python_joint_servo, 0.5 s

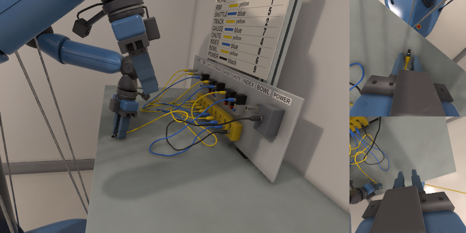R joints -32 -9 139 -10 -109 22, 372 -76 255, 38 4 -93, 9 -100 0, 23. L joints -8 -22 106 7 -91 -133, 262 161 16, -13 -11 -98, -63 78 0, 26. Torso joints 789. Base. Camera 405 -489 362, 5 92 -38, 99 -1 12
right.servo_j([-0.564, -0.165, 2.422, -0.182, -1.901, 0.383])
right.gripper.move(0.023)
left.servo_j([-0.142, -0.378, 1.855, 0.129, -1.594, -2.325])
left.gripper.move(0.026)
torso.move(0.789)
base.move(0.000, 0.000, 0.000)

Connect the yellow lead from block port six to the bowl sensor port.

left.servo_j([-0.142, -0.379, 1.859, 0.129, -1.597, -2.324])
left.gripper.move(0.000)
